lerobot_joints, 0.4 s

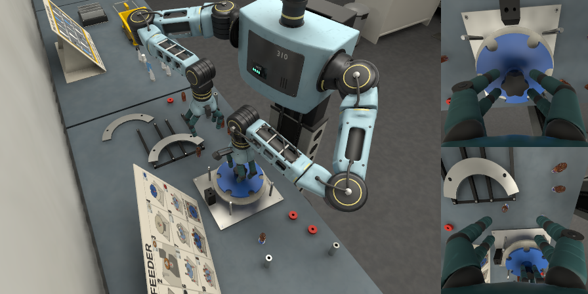R joints 84 53 -95 144 -101 87 112, 281 -134 1002, 0 0 -100, -94 34 -1, 69, tips 18 -43 131, 19 43 131, -19 43 131, -19 -43 131. L joints 51 33 -73 129 61 -104 156, 308 62 963, 0 -1 -100, -36 -93 1, 45, tips 19 31 131, 19 -31 131, -19 -31 131, -19 31 130. Torso joints 779. Base. Camera 749 446 1753, -45 -48 -76, -72 70 -2
{"right_j1.pos": 83.5, "right_j2.pos": 52.6, "right_j3.pos": -95.0, "right_j4.pos": 143.8, "right_j5.pos": -100.9, "right_j6.pos": 87.5, "right_j7.pos": 111.5, "right_grip.pos": 62, "right_thumb_x.pos": 18.4, "right_thumb_y.pos": -43.1, "right_thumb_z.pos": 130.8, "right_index_x.pos": 18.6, "right_index_y.pos": 42.5, "right_index_z.pos": 130.8, "right_middle_x.pos": -18.6, "right_middle_y.pos": 43.1, "right_middle_z.pos": 131.3, "right_ring_x.pos": -18.6, "right_ring_y.pos": -43.3, "right_ring_z.pos": 130.9, "left_j1.pos": 51.5, "left_j2.pos": 32.6, "left_j3.pos": -73.4, "left_j4.pos": 128.6, "left_j5.pos": 60.9, "left_j6.pos": -104.1, "left_j7.pos": 156.2, "left_grip.pos": 41, "left_thumb_x.pos": 18.7, "left_thumb_y.pos": 31.0, "left_thumb_z.pos": 130.6, "left_index_x.pos": 18.6, "left_index_y.pos": -30.6, "left_index_z.pos": 130.8, "left_middle_x.pos": -18.6, "left_middle_y.pos": -31.1, "left_middle_z.pos": 130.9, "left_ring_x.pos": -18.6, "left_ring_y.pos": 30.5, "left_ring_z.pos": 130.5, "t1.pos": 779.0, "forward.pos": 0.0, "left.pos": 0.0, "turn_left.pos": 0.0}

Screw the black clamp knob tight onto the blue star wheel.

{"right_j1.pos": 83.5, "right_j2.pos": 52.6, "right_j3.pos": -95.0, "right_j4.pos": 143.8, "right_j5.pos": -100.9, "right_j6.pos": 87.5, "right_j7.pos": 111.5, "right_grip.pos": 62, "right_thumb_x.pos": 18.4, "right_thumb_y.pos": -43.1, "right_thumb_z.pos": 130.8, "right_index_x.pos": 18.6, "right_index_y.pos": 42.8, "right_index_z.pos": 130.8, "right_middle_x.pos": -18.6, "right_middle_y.pos": 43.9, "right_middle_z.pos": 131.0, "right_ring_x.pos": -18.6, "right_ring_y.pos": -43.6, "right_ring_z.pos": 131.2, "left_j1.pos": 51.4, "left_j2.pos": 32.4, "left_j3.pos": -73.4, "left_j4.pos": 128.8, "left_j5.pos": 60.8, "left_j6.pos": -104.3, "left_j7.pos": 156.9, "left_grip.pos": 33, "left_thumb_x.pos": 18.7, "left_thumb_y.pos": 27.0, "left_thumb_z.pos": 130.6, "left_index_x.pos": 18.6, "left_index_y.pos": -25.6, "left_index_z.pos": 130.8, "left_middle_x.pos": -18.6, "left_middle_y.pos": -26.1, "left_middle_z.pos": 130.9, "left_ring_x.pos": -18.6, "left_ring_y.pos": 26.5, "left_ring_z.pos": 130.5, "t1.pos": 779.0, "forward.pos": 0.1, "left.pos": -0.1, "turn_left.pos": 0.0}
